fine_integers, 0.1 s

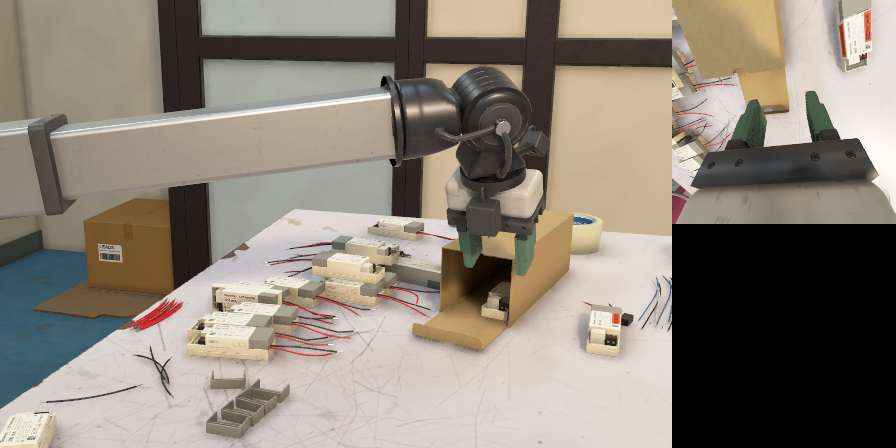R 1023 -390 108, 29 18 -94, 53 -85 0, 50. Camera 457 -1039 368, 46 85 -26, 88 -48 0
102276,-38963,10835,-28844,-8350,-5149,5031

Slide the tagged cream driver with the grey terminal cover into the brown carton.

106814,-41365,13266,-29011,-9367,-3463,6142
